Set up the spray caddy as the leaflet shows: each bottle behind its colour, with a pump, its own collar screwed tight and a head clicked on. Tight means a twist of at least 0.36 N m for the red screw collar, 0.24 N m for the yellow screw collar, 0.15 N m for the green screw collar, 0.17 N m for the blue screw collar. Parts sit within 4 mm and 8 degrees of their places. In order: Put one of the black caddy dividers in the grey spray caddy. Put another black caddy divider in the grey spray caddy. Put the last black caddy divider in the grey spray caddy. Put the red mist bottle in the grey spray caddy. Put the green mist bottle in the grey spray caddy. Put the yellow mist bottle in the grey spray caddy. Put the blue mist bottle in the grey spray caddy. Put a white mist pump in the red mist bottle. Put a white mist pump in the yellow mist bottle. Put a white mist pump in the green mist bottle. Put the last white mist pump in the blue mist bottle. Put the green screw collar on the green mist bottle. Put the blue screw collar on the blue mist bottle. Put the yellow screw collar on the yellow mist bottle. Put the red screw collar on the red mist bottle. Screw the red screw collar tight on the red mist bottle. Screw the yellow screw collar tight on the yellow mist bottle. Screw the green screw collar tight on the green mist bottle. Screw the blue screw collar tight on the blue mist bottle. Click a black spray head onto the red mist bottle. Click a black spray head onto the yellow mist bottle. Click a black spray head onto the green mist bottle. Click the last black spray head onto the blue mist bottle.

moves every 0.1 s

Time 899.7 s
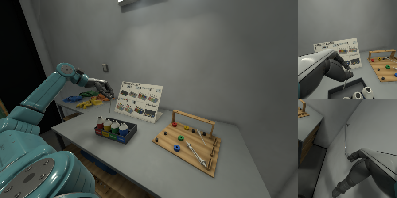C521 R601535173500600500582500557096t515488623i521606624m504606625e576545116 L444545385560579485466508407000t515462624i516442625m507455563e397553313 E555521

L451481510491493489500
L455490509492494490500
L463507507493496492500
L475521505496497495500t502493498i502510497
L489526503498498498500
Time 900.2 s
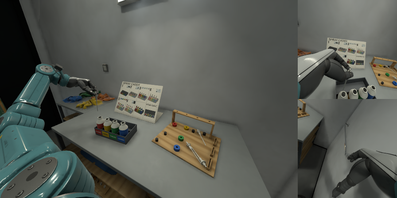C521 R601535173500600500582500557096t515488623i521606624m504606625e576545116 L423544389574564481475501403000t515462624i516443625m507455563e398551316 E555521

L498521501
hold
hold
L500500500
hold
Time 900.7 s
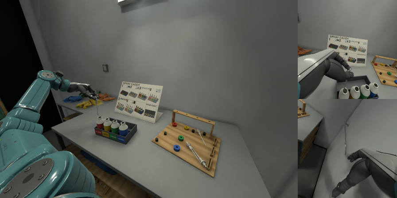C521 R601535173500600500582500557096t515488623i521606624m504606625e576545116 L423550389574564481475500403000t515463624i517443626m507455563e397553315 E555521

L500502500500500499500
L501505499501500495500
L501513499501500494500
L500524499
L500531500
